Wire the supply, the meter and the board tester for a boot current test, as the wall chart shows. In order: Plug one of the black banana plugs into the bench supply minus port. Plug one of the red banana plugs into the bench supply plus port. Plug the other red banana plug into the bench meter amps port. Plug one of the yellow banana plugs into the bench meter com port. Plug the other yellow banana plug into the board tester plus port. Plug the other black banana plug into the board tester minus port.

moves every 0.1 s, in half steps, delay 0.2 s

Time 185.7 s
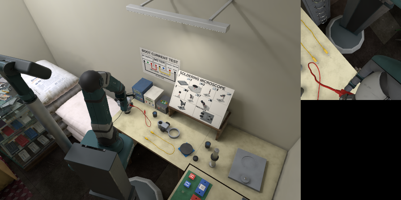C546 R440754485533570563460571442001t516535624i516557626m507545562e423631411

R480530496498494501500
R483528496498494501500
R485524498498494501500
R487518498
R492512499500498500500
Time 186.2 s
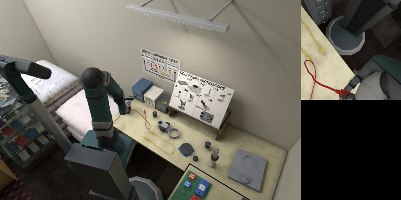C546 R435763483529571564464570439001t516535624i516557626m507545562e423632418

R494508500500498500500
hold
R500500500
hold
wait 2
R498494501
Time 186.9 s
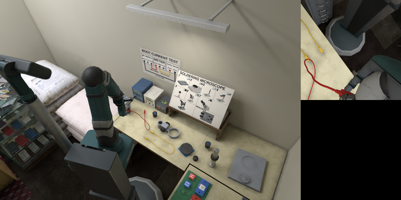C546 R434765483528571564465570438001t516535624i516557626m507545562e423633421

R497490503
R494484502500498500500
R493482504
R492476507503498500500
R491472508503498500500
R489470509500496500500
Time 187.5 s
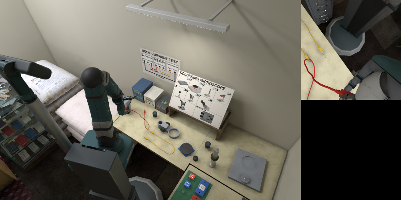C546 R433762484527571565465570437001t516535624i516557626m507545562e422632419

R488470511500496500500
R486470512
R486470512503498500500
R488472511503496500500
R487472509
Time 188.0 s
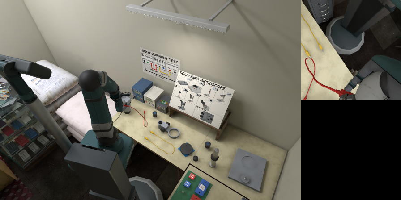C546 R430754487525571566467571437001t516535624i516557626m507545562e422631412

R487470509501498502500
R485470510501498502500
R485470510503496500500
R485472510
R486472512
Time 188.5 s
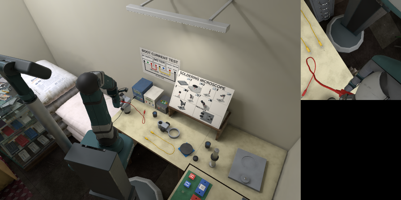C546 R426747489524569568468572438001t516535624i516557626m507545562e421630407

R486472512501498502500
R486472512503496500500
R486472512
R484472512501496502500
R484472512
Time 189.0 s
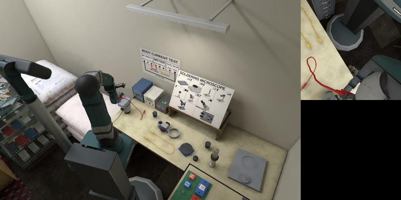C546 R422739492522568570469573438001t516535624i516557626m507545562e421630403

R485472510501498502500
R484470509503496500500
R484470509
R484472512501498502500
R484474512501498502500
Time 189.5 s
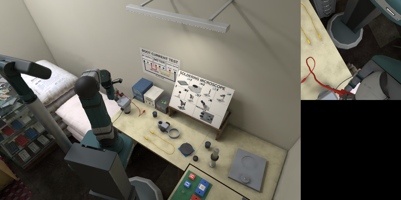C546 R418731495519567571471573439001t516535624i516557626m507545562e421630401

R482474510503496500500
R482474510503496500500
R484474509
R484474512501498502500
R481474514503496500500
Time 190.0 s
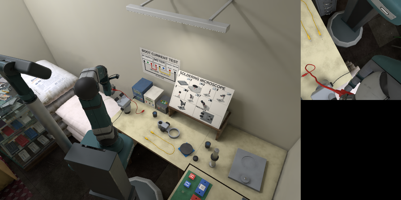C546 R414724498517566573472574439001t516535624i516557626m507545562e421630399

R481476514
R481476511501496502500
R481474511
R481472511501498502500
R481474511503498500500
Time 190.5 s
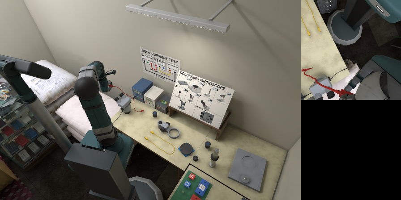C546 R409718501515565574473575439001t516535624i516557626m507545562e421630400

R481478511503496500500
R479478510501496502500
R479478510501496502500
R479476510
R479476510501496502500
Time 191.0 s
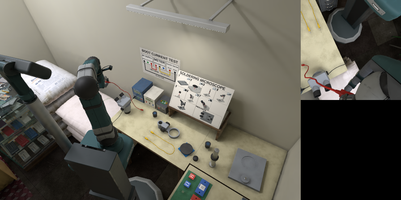C546 R404711504512565575474575440001t516535624i516557626m507545562e421630400

R479474510
R481472511501496502500
R484474509
R488478508500498500500
R493484504500498500500
